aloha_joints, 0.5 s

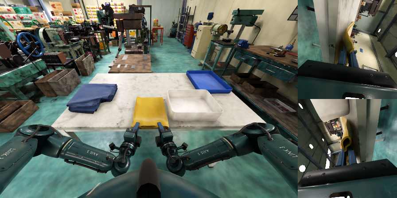R joints 60 31 -117 117 -38 -87 22, 440 -59 42, 97 21 -16, -16 0 -99, 8. L joints 58 32 -116 118 -38 -86 22, 439 62 42, 96 -21 -16, 17 0 99, 8. Torso joints 367. Base. Head 0 40. Camera 114 0 505, 77 0 -64, 0 -100 0
[1.021, 0.561, -2.024, 2.055, -0.667, -1.496, 0.379, 0.07, 1.039, 0.542, -2.044, 2.048, -0.659, -1.514, 0.393, 0.07, 0.367, 0.000, 0.000, 0.000, -0.002, 0.697]

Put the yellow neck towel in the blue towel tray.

[1.206, 0.644, -1.821, 2.299, -0.137, -1.455, 0.191, 0.04, 1.233, 0.628, -1.850, 2.298, -0.133, -1.468, 0.216, 0.04, 0.367, 0.000, 0.000, 0.000, 0.001, 0.697]
